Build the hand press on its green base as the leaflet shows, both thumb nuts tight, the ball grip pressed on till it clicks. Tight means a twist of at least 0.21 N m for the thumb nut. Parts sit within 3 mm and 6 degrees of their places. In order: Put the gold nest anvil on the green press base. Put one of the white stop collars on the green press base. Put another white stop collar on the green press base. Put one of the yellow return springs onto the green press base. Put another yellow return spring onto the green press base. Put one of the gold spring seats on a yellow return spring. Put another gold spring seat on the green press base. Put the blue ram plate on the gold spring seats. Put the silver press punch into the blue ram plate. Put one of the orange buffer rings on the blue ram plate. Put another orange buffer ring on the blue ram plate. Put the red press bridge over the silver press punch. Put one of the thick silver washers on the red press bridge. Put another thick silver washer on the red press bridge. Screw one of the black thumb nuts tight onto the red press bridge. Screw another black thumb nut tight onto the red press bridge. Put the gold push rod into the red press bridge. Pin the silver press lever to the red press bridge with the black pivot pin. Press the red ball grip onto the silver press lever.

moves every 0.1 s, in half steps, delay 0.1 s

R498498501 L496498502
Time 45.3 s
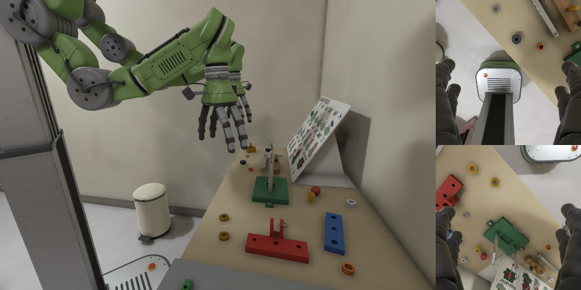C517 R500535379500600499449501586126t518426647i518574647m482574647r482426647e428498379 L518534463500600500550500413126t518574647i518426647m482426647r482574647e443490464

R522498504499500498500 L488496508500484500500
R562498511500500496500e555496499 L477496521500456500500
R593496520501500493500 L468496530500434500500
R609494526500500491500 L463494537500422500500
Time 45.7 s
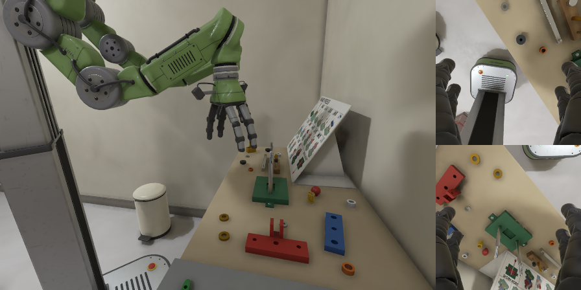C517 R508535380501600499449501586126t518426647i518574647m482574647r482426647e433498379 L515534465500600500566500425126t518574647i518426647m482426647r482574647e441491465

R612494531500500491500e596488508 L459494539500418500500e485516510
R611492534501500493500 L459492539500416500500e477524516
R581490542 L457492539500416500500e479522515
R539488550 L457494539501416502500
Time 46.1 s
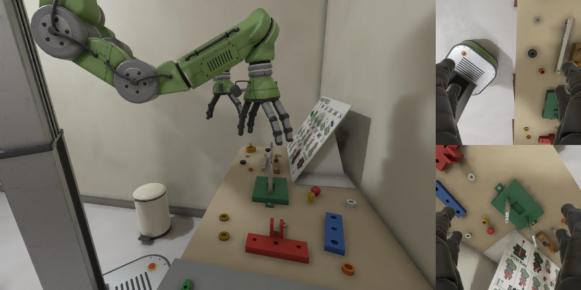C517 R532534387505600499449503586126t518426647i518574647m482574647r482426647e453496381 L508533473501600500597499475126t518574647i518426647m482426647r482574647e435496468

R488484564500500500500 L457490539501418502500
R446482579501500506500 L454492539499416503500
R437476592501500506500 L455490540500416500500
R454472604500500504500 L460492540500416500500
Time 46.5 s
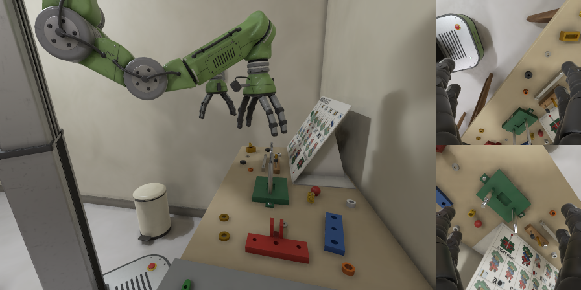C517 R528531401502600499449502586126t518426647i518574647m482574647r482426647e456494384 L500531482500600500594500534126t518574647i518426647m482426647r482574647e428497471

R474472600 L462494539500418500500
R486478588 L463496539501418502500
R494486559501500502500 L461496538501416502500
R496492527501500502500 L458494537500416500500
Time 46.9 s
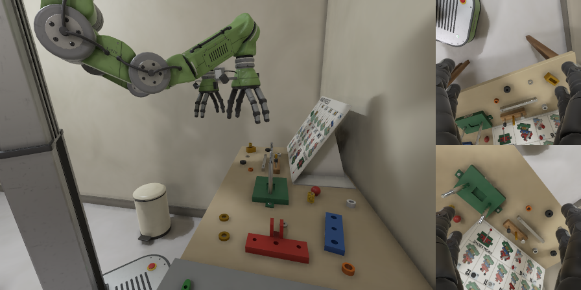C517 R523527420501600498449502586126t518426647i518574647m482574647r482426647e456491390 L492530490500600500559499581126t518574647i518426647m482426647r482574647e422496473

R496496504 L459494534500416500500
L460494536500416500500
L462494539501416502500
L463494541499416503500
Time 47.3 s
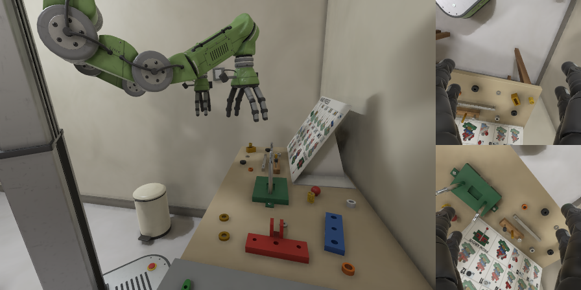C517 R523526422501600499449501586126t518426647i518574647m482574647r482426647e457490391 L483529498501600500502500600126t518574647i518426647m482426647r482574647e415495475

L462494539498418501500
L461492538500416500500
L458492537501416502500
L458492537501416502500
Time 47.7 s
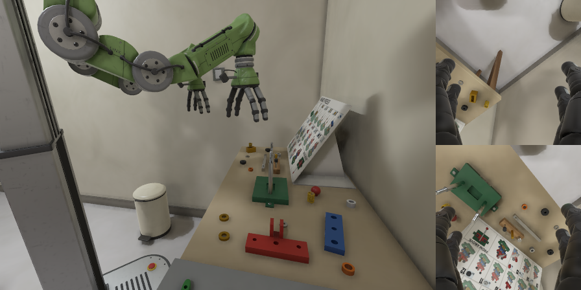C517 R523526422500600499449501586126t518426647i518574647m482574647r482426647e457490391 L474528507500600500439500579126t518574647i518426647m482426647r482574647e409493477

L458494537500416500500
L459494539500416500500
L461494538501418502500
L461494538501418502500
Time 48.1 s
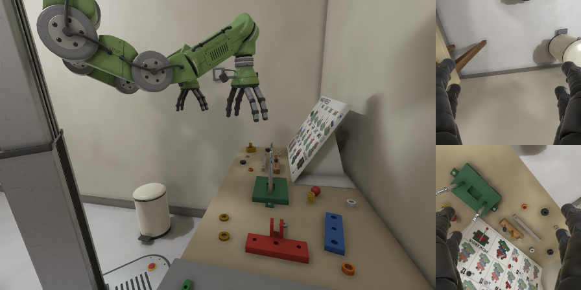C517 R523526422501600499449501586126t518426647i518574647m482574647r482426647e457490391 L467527514500600500407500538126t518574647i518426647m482426647r482574647e405492478

L463494534500422500500
L468494530500434500500
L477496521501454502500
hold
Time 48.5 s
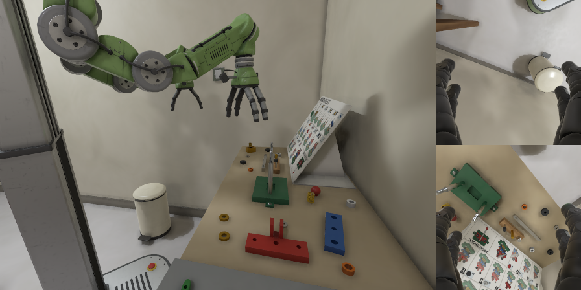C517 R523526422500600499449501586126t518426647i518574647m482574647r482426647e457490391 L460526520500600499401500487126t518574647i518426647m482426647r482574647e402491479

hold
L499498498
hold
hold
hold
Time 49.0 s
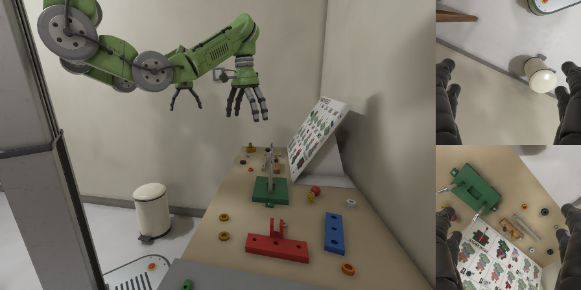C517 R523526422501600499449501586126t518426647i518574647m482574647r482426647e457490391 L460526521499600500402499483126t518574647i518426647m482426647r482574647e402490479

R496498497 L496498497
hold
Re491456496
R497498499
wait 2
R497500499500498500500
R495504498497496499500
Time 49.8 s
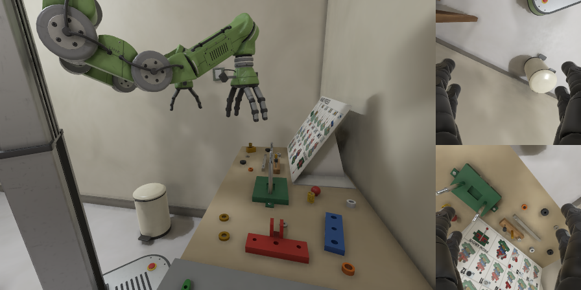C517 R523526422501600499449501586126t518426647i518574647m482574647r482426647e457490391 L459525521499600500402499483126t518574647i518426647m482426647r482574647e402490479

R490508498494492496500
R486514498488488495500
R483518497486484494500 L497498499
R479522497483480493500
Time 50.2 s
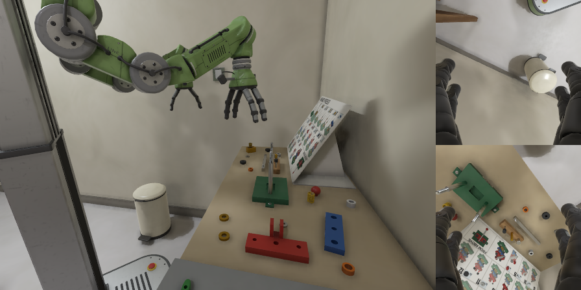C517 R521528421503600494445506583126t518426647i518574647m482574647r482426647e455491391 L459525521499600500402499483126t518574647i518426647m482426647r482574647e402490479

R478524496479476490500
R474524493476472488500
R471522492473468487500e463528494
R470520488470464484500
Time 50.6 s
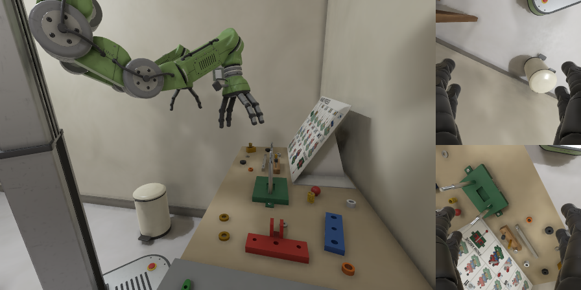C517 R517533420513597480431524569126t518426647i518574647m482574647r482426647e447496390 L459525521499600500402499483126t518574647i518426647m482426647r482574647e402490479

R469516487466458481500
R470510484463454480500
R473502482460448478500
R478488479453440472500
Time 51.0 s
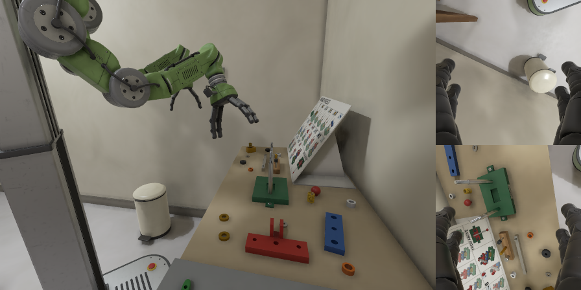C517 R512536417531589466420544542126t518426647i518574647m482574647r482426647e439499386 L459525521499600500402499483126t518574647i518426647m482426647r482574647e402490479

R492470479446434469500
R509456482441432467500
R524446490442436469500
R538440499443442471500
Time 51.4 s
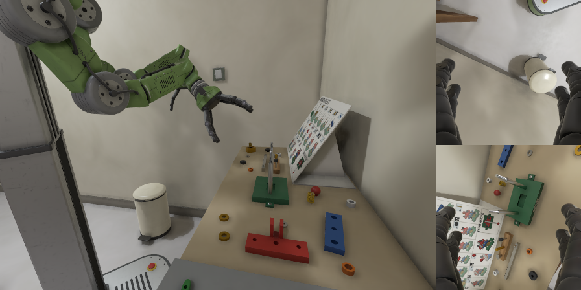C517 R512530413565564459426565484126t518426647i518574647m482574647r482426647e430501375 L459525521499600500402499483126t518574647i518426647m482426647r482574647e402490479

R547438508442446473500
R550440515443450475500
R551446521441452476500
R549448527439454477500
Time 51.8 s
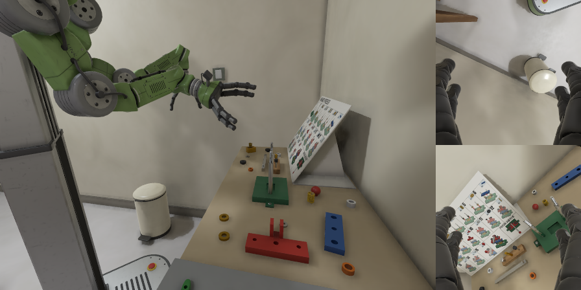C517 R521517415589535469454559433126t518426647i518574647m482574647r482426647e426501369 L459525521499600500402499483126t518574647i518426647m482426647r482574647e402490479

R547452532439456477500
R544458538437456478500
R537466546437456478500
R528474551436456476500
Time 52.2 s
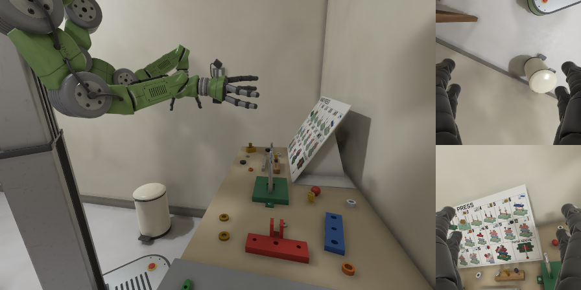C517 R532506423599511490487527405126t518426647i518574647m482574647r482426647e424502368 L459525521499600500402499483126t518574647i518426647m482426647r482574647e402490479

R518482554436456476500
R510490555435456477500
R501496560436454474500
R492504560439454472500
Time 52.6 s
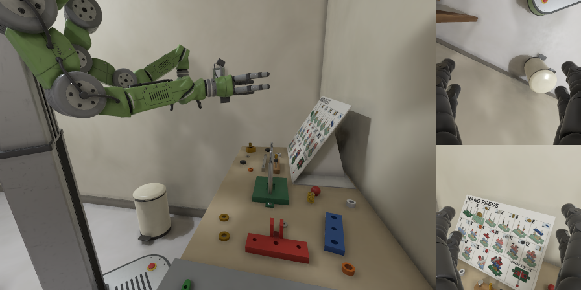C517 R536501435598497519518481404126t518426647i518574647m482574647r482426647e421501367 L459525521499600500402499483126t518574647i518426647m482426647r482574647e402490479

R484514562441454472500
R480520562444452472500
R478526563449452474500
R479530560454452476500e509510522
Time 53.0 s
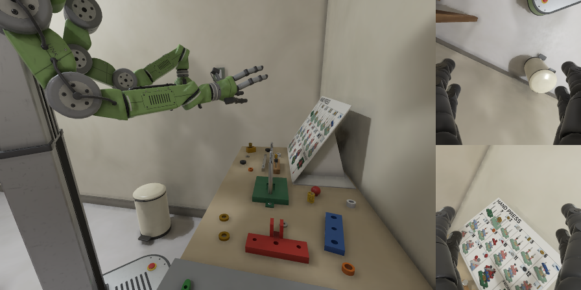C517 R533503450585494552538439431126t518426647i518574647m482574647r482426647e419502369 L459525521499600500402499483126t518574647i518426647m482426647r482574647e402490479

R481536556459450480500e521500528
R486540552462450486500
R490550543462452495500
R492552533461454502500
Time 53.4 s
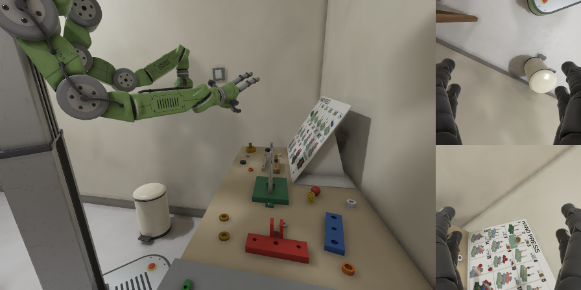C517 R527513465559506580545415473126t518426647i518574647m482574647r482426647e425502375 L459525521499600500402499483126t518574647i518426647m482426647r482574647e402490479

R492554520458456505500
R489552505454456505500
R486544494452456502500
R478538482450456498500
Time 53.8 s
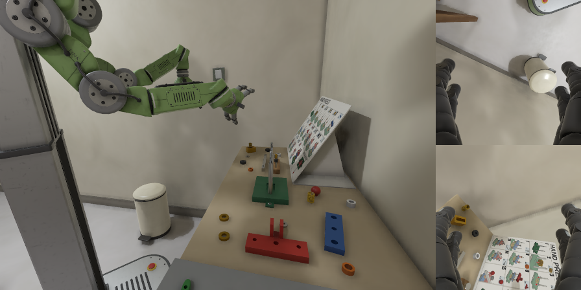C517 R524525469531533589549414514126t518426647i518574647m482574647r482426647e435500381 L459525521499600500402499483126t518574647i518426647m482426647r482574647e402490479

R473532473450456494500
R473524464451454487500
R474516457452454484500
R478512451453454481500
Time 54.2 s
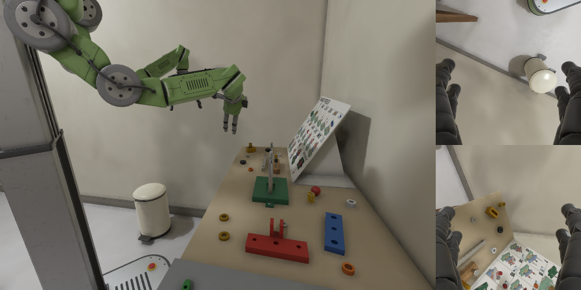C517 R518532464510558581536422551126t518426647i518574647m482574647r482426647e440497383 L459525521499600500402499483126t518574647i518426647m482426647r482574647e402490479

R482506446453454481500
R488500441455454482500
R494494438457456481500
R500492437460458482500
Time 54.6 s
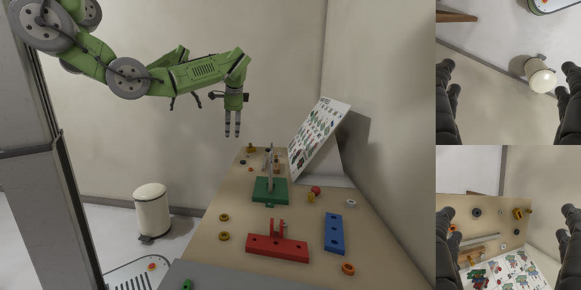C517 R514535453497581559505441581126t518426647i518574647m482574647r482426647e445493385 L459525521499600500402499483126t518574647i518426647m482426647r482574647e402490479

R503488438462462486500
R505484439464466487500
R508480440467470488500
R510480444468472489500
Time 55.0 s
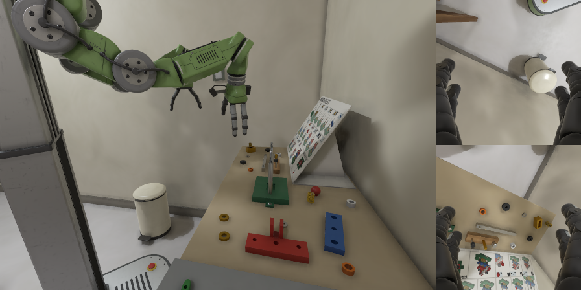C517 R515533437494595531473469591126t518426647i518574647m482574647r482426647e449489387 L459525521499600500402499483126t518574647i518426647m482426647r482574647e402490479

R512478449470476490500
R511478454476480492500e510476506 Le501502502
R511478459479482493500
R509480464479486495500
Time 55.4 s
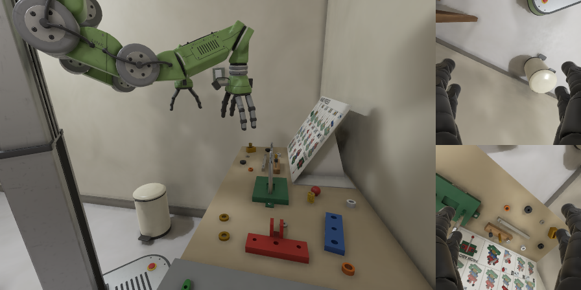C517 R517529426497599511457489590126t518426647i518574647m482574647r482426647e451484388 L459525521499600500401499483126t518574647i518426647m482426647r482574647e402490479

R506484472484490495500
R504486478487492497500
R501490484492494497500
R500494491495496498500
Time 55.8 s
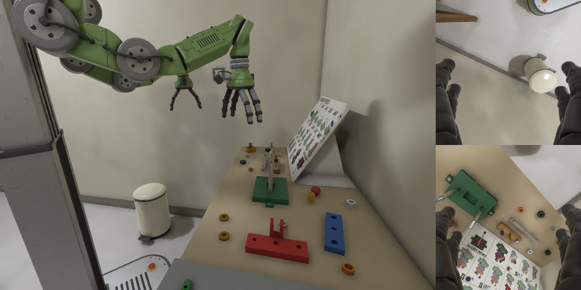C517 R519527421500600501451499587126t518426647i518574647m482574647r482426647e451483388 L459525521499600500401499483126t518574647i518426647m482426647r482574647e402490479

hold
R499498498
hold
hold
hold
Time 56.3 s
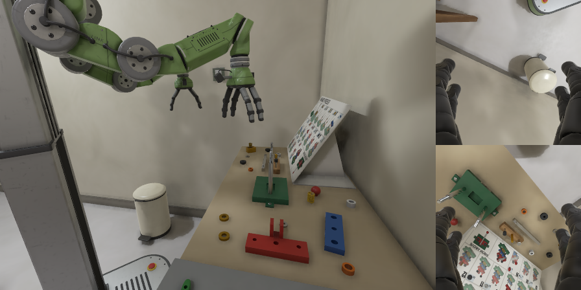C517 R519526419500600499449501586126t518426647i518574647m482574647r482426647e451483388 L459525521499600500402499483126t518574647i518426647m482426647r482574647e402490479

B502501494
B505502485
B508504473
B511505462
B515507451
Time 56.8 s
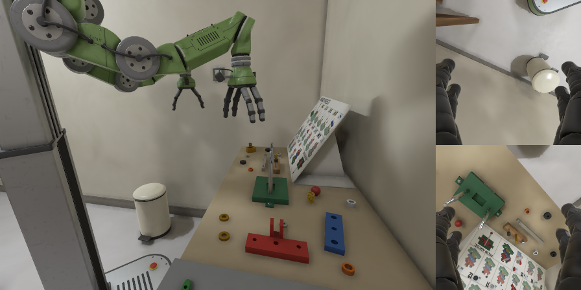C517 R520526416500600499453501588126t518426647i518574647m482574647r482426647e452483387 L464525519499600500401499487126t518574647i518426647m482426647r482574647e406490480

B518508442
R500500500 B520509434
B522510428
B524510422
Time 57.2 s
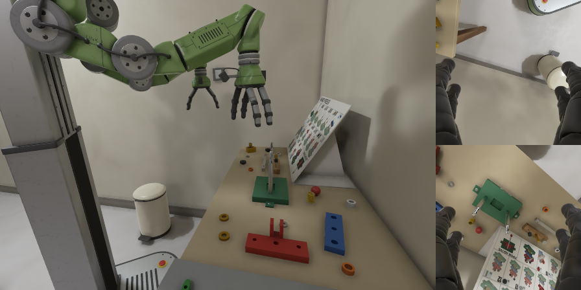C517 R524526402500600499467501594126t518426647i518574647m482574647r482426647e451483384 L485525512499600500400499502126t518574647i518426647m482426647r482574647e421490483

B525510419
B525510417
B525511416
B525511418
